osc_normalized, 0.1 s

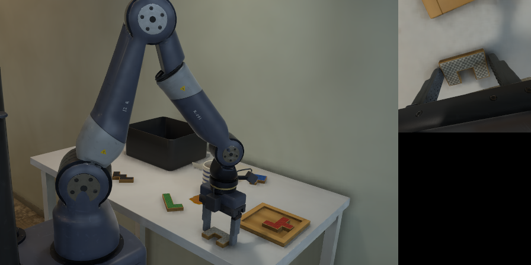R 318 -187 17, 0 0 -100, -5 -100 0, 77. Base. Camera -377 -680 534, 74 61 -29, 65 -76 5

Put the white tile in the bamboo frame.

[-0.005, -0.002, -0.004, 0.000, 0.000, 0.000, -0.34, 0.000, 0.000, 0.000]
